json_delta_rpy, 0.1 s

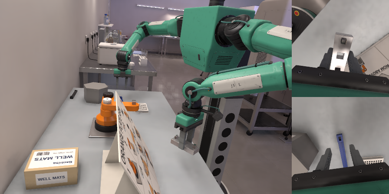R 435 -356 92, 0 1 -100, -100 8 0, 46. L 340 402 115, 0 0 -100, 88 48 0, 37. Base. Camera 704 977 515, -30 -89 -34, -95 29 9

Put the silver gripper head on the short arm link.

{"left": {"position": {"x": 2.9, "y": -9.1, "z": 11.0}, "rotation": {"roll": 0.0, "pitch": 0.1, "yaw": -2.6}, "grip": 0.25}}
